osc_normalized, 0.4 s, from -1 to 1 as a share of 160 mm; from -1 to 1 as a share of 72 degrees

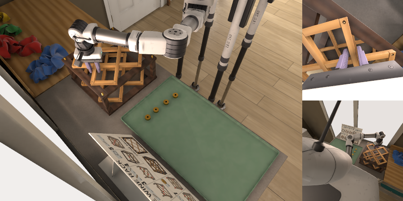R 765 -160 171, 0 0 -100, 71 -70 0, 27. Base. Camera 1024 527 934, -35 -41 -84, -72 70 -4

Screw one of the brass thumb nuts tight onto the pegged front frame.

[-0.025, 0.138, 0.226, 0.000, 0.000, 0.064, 0.51, 0.000, 0.000, 0.000]
